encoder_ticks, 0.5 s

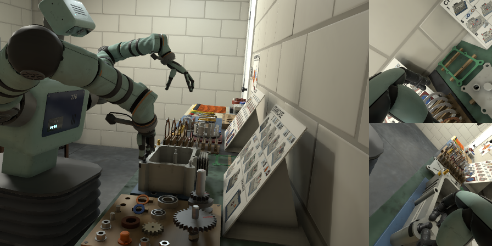R joints 116 60 -101 119 132 -39 -18, 401 -30 963, 1 -1 -100, -6 100 -1, 8, tips 15 25 90, 15 54 92, 6 37 62. L joints 88 136 -56 128 130 -79 53, 353 422 1132, 0 0 -100, -99 -16 0, 81, tips 13 10 103, 18 -89 104, 3 -90 105. Torso joints 200. Camera 741 -872 1241, -26 95 -18, 96 28 6
3370,2729,897,3403,3544,1603,1843,8,15,25,90,15,54,92,6,37,62,3055,3596,1405,3504,3527,1147,2656,81,13,10,103,18,-89,104,3,-90,105,200

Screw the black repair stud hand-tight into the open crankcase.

3220,2583,1099,3167,3893,1045,1400,8,15,25,90,15,54,91,6,37,62,3056,3599,1407,3505,3529,1146,2656,81,13,10,103,18,-89,104,3,-90,105,200
